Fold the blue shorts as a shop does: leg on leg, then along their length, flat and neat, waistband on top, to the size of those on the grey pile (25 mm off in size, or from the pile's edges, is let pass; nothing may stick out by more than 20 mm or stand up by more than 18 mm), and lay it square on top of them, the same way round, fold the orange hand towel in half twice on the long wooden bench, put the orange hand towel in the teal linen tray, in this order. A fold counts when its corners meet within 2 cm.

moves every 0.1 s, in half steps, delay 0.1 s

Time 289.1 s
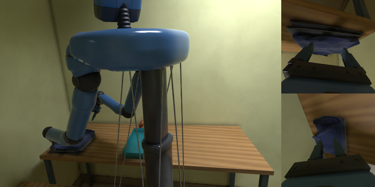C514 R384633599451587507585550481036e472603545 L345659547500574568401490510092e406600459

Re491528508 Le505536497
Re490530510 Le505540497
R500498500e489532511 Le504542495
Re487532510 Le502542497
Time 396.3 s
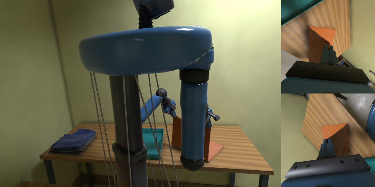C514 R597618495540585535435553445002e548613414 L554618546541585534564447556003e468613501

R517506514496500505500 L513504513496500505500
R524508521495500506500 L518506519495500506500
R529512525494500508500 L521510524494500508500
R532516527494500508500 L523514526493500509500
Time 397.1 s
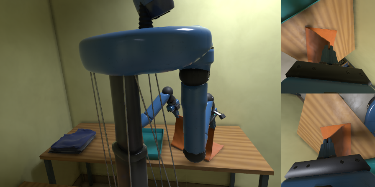C514 R608624504531591529431542442002e555614430 L562623554533591526569458560003e484614507

R528524522492500507500 L521526524494500508500
R528526522492500507500 L521528524494500508500
R530528521492500507500 L520530523494500508500
R528530519492500507500 L520530523494500508500
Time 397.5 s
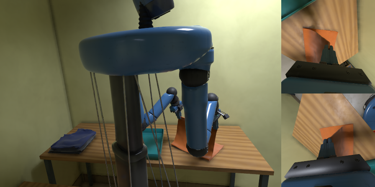C514 R614629510525594524429535439002e561613437 L567628560527594522571465561003e491613512

R525532520495500506500 L521530522494500508500
R524532519495500506500 L520532520494500508500
R524534519492500507500 L520534520494500508500
R525534520492500507500 L520534520494500508500
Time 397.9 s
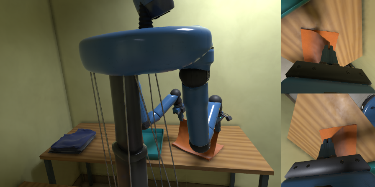C514 R620636514520596520427528438002e565611443 L572636564522596516573473563003e497612516

R527532521492500507500 L518534522494500508500
R526532518492502507500 L520534523494500508500
R525536517492502507500 L521534522494500508500
R526538515492500507500 L520536520494500508500
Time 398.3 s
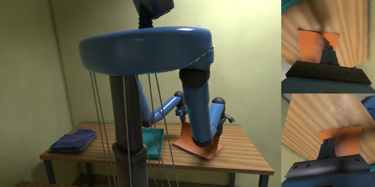C514 R625644519514598514425520436002e571608449 L577643569516598511575481564003e504611520

R525536517493500505500 L517536521494500508500
R522536517493500505500 L517536521494500508500
R520538516492500507500 L517538521495498509500
R520538516492500507500 L516540518497498508500
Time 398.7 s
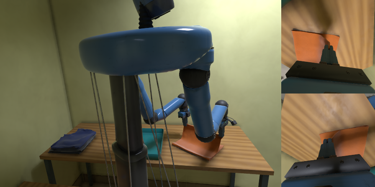C514 R630651523509599510425513436003e577605455 L580650573511599506576488564003e510608525

R522540514493500505500 L516540518495500506500
R522540514496500505500 L516538518495500506500
R517538514496500505500 L516534515498500506500
R514532511495500503500 L511530511498500506500
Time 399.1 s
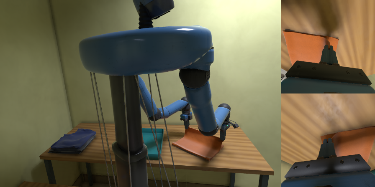C514 R635661527502600505424505435003e583600462 L585660577505600501576495565003e517604530

R509522507 L505522507
R506512502497500500500 L503512505499500502500
R501506498 L500506503
hold
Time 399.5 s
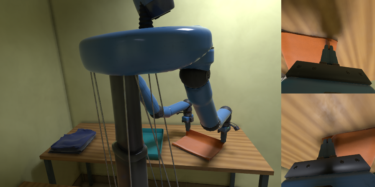C514 R637666529500600503424502435003e587596466 L587666579502600499576499565003e521602533

R501500498 L497500500
hold
hold
R500494497 L496496499
R495490493500500497500 L492492494
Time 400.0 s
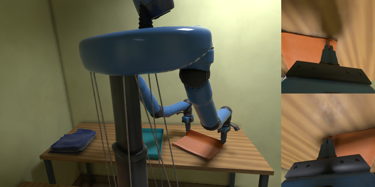C514 R637667529500600503424502435003e587595466 L587666579503600499576499565003e521601533

R489484489501500496500 L487484487503500500500
R482476484 L482476484504500498500
R479470481502502497500 L478470480505500497500
R475468480504502495500 L476468479505500497500
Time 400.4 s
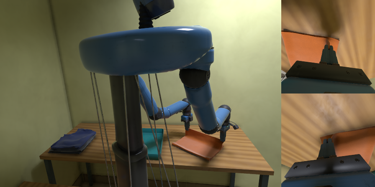C514 R634662527502600504424504435003e584599463 L585662576504600501576496565003e517604531

R473466479502500494500 L476470479504500498500
R474464477501500496500 L476470479502500497500
R474466477502500497500 L475470480502500497500
R476466479504500495500 L473468479502500497500
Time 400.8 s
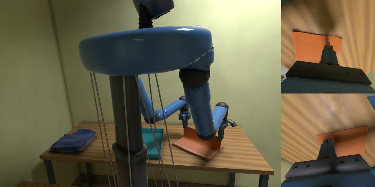C514 R629655522505600507424508436003e577604457 L579655572507600504576492565003e511608525

R474466477502500494500 L473470479505500497500
R474466477501500496500 L474472477505500497500
R474468477502500497500 L472472478502500497500
R474470475504500495500 L472472478502500497500
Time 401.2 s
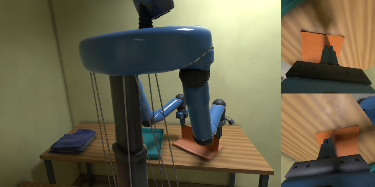C514 R624648518508599509424512436003e572608451 L575649567510599507575488565003e504610521

R474470475504500495500 L473472479504500495500
R474468477504500495500 L474472477505500497500
R472470478504500495500 L473472476505500497500
R470470477504500495500 L473472476504500495500
